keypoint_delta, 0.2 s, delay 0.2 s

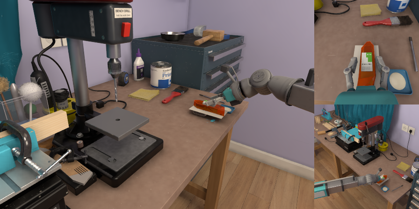R 210 319 747, -71 55 44, 53 0 85, 44. Camera 1138, 1 41 91, 100 -2 0

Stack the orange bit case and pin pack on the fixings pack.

R544491466473472485500473529
